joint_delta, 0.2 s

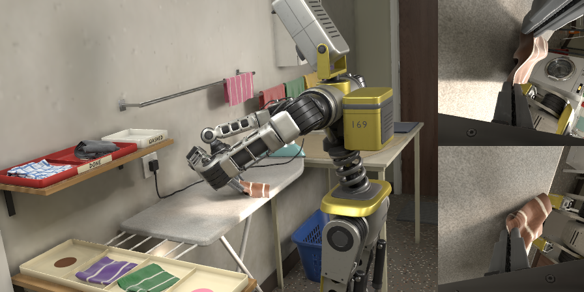R joints 74 2 -88 40 96 -107 -79, 454 -66 927, -55 -8 -83, -72 -46 52, 3. L joints 56 22 -68 73 103 -85 -7, 409 13 925, -45 -55 -70, -57 -42 70, 2. Torso joints 490. Base. Camera -519 1482 1513, 55 -80 -24, -84 -54 -10

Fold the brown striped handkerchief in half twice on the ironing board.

R500500500500500500500515 L500501500501500499499515 B500500500
